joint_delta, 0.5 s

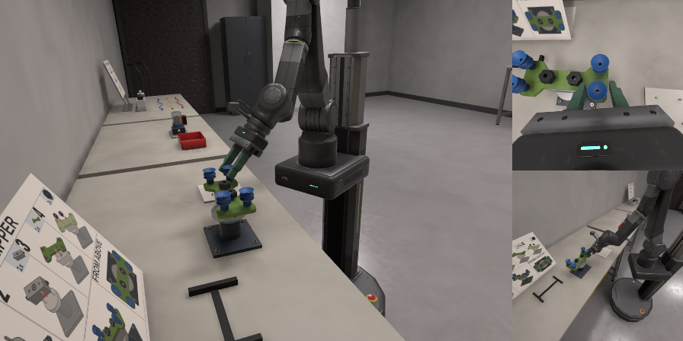R joints -12 28 119 -100 22 -54, 554 37 1013, 63 -24 -74, -36 -93 0, 43. Torso joints 487. Base. Camera 1112 656 1323, -69 -64 -35, -67 74 -5

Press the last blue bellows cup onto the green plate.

R486483494574506432500 B500500500
